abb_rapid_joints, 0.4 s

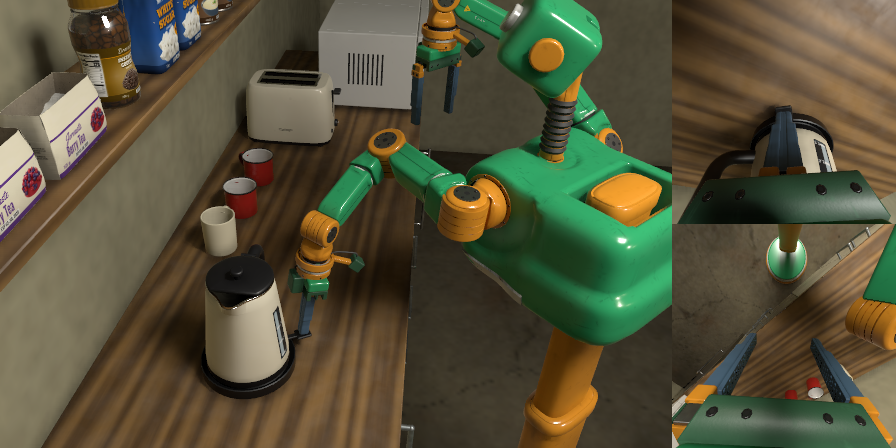R joints 140 -9 -102 38 -43 116 -127, 330 5 386, 0 0 -100, 0 100 0, 80. L joints 94 -14 113 120 104 62 143, 270 369 55, 5 15 -99, -95 31 0, 0. Torso joints 904. Camera -464 846 903, 66 -50 -57, -60 -80 0
T_ROB_R: MoveAbsJ [139.8,-8.8,-101.6,38.5,-42.8,115.9,-126.6], vmax, fine, tool0;
T_ROB_R: g_MoveTo 80.0;
T_ROB_L: MoveAbsJ [93.6,-14.1,113.1,119.8,104.4,61.9,142.8], vmax, fine, tool0;
T_ROB_L: g_MoveTo 0.0;
Set_torso [904.3];

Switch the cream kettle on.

T_ROB_R: MoveAbsJ [139.7,-8.9,-101.6,38.4,-42.8,115.9,-126.6], vmax, fine, tool0;
T_ROB_L: MoveAbsJ [91.5,-13.8,114.7,118.5,107.0,60.8,142.6], vmax, fine, tool0;
T_ROB_L: g_MoveTo 0.4;
